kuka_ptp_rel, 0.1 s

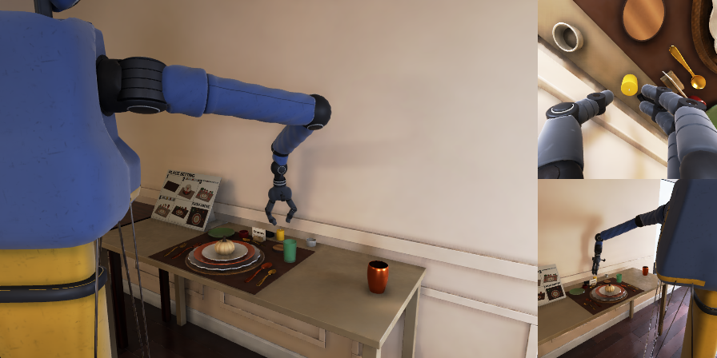R joints 74 66 -98 83 -59 -9 12, 756 -655 107, 15 -4 -99, -7 100 -5, 44, tips 0 -34 176, 15 32 178, -15 32 178. Torso joints 867. Base. Camera -981 -546 676, 98 -3 -21, -3 -100 0

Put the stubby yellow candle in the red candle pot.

PTP_REL {A1 -0.75, A2 -0.50, A3 -0.08, A4 -0.84, A5 0.82, A6 0.05, A7 -0.33}
GRIP(43.8)
